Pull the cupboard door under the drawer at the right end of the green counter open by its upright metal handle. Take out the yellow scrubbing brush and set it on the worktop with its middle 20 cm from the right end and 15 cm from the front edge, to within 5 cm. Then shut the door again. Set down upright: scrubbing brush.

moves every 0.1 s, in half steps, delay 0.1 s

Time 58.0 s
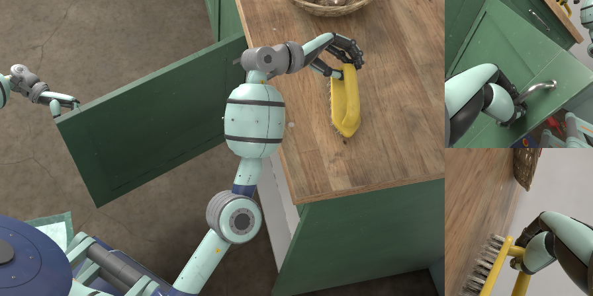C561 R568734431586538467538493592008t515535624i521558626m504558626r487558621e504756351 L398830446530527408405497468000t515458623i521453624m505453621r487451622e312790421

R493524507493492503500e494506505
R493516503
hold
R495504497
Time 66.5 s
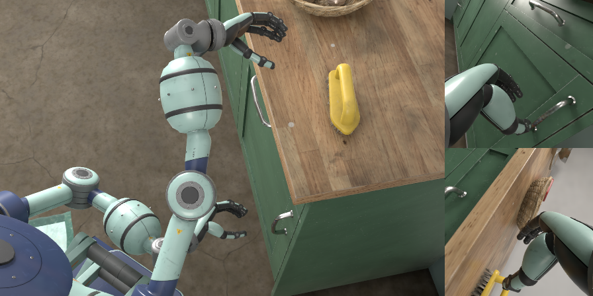C561 R527734445589535471527512596074t515502624i521591626m504591626r487592621e484745358 L515828378596527495496497400042t515482624i521425625m504425625r487424622e406833402

hold
L500500500
hold
L498500499
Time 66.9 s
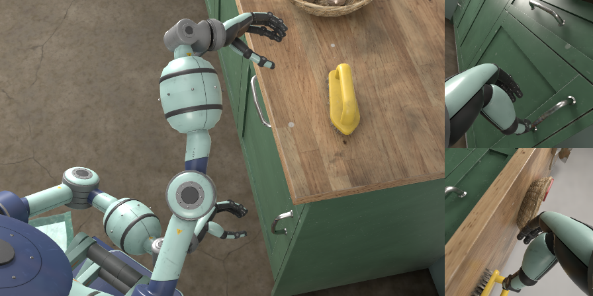C561 R527734445589535471527512596074t515502624i521591626m504591626r487592621e484745358 L515828378596527495496497400042t515482624i521425625m504425625r487424622e406833402

hold
hold
hold
hold
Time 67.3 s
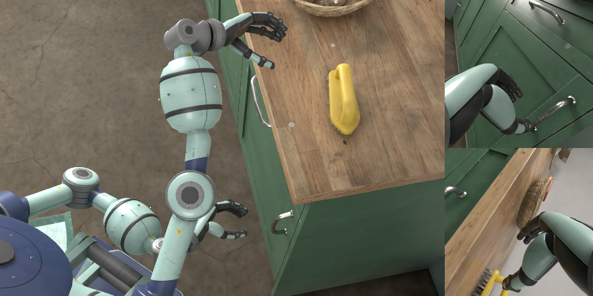C561 R527734445589535471527512596074t515502624i521591626m504591626r487592621e484745358 L515828378596527495496497400042t515482624i521425625m504425625r487424622e406833401

hold
hold
hold
hold
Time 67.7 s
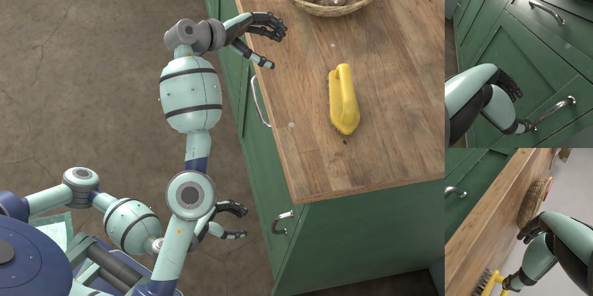C561 R527734445589535471527512596074t515502624i521591626m504591626r487592621e484745358 L515828378596527495496497400042t515482624i521425625m504425625r487424622e406833401

hold
hold
hold
hold
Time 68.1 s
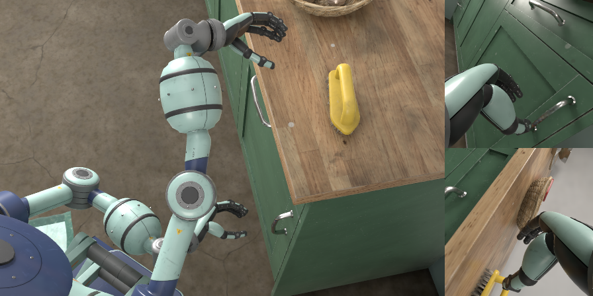C561 R527734445589535471527512596074t515502624i521591626m504591626r487592621e484745358 L515828378596527495496497400042t515482624i521425625m504425625r487424622e406833401

hold
hold
hold
hold
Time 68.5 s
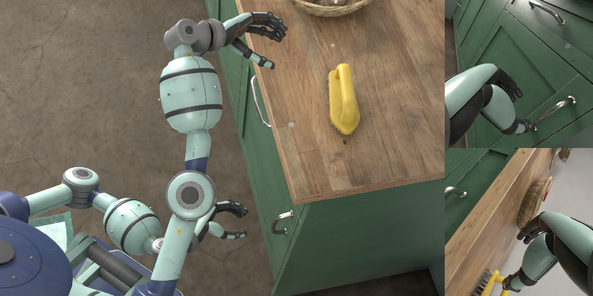C561 R527734445589535471527512596074t515502624i521591626m504591626r487592621e484745358 L515828378596527495496497400042t515482624i521425625m504425625r487424622e406833401

done
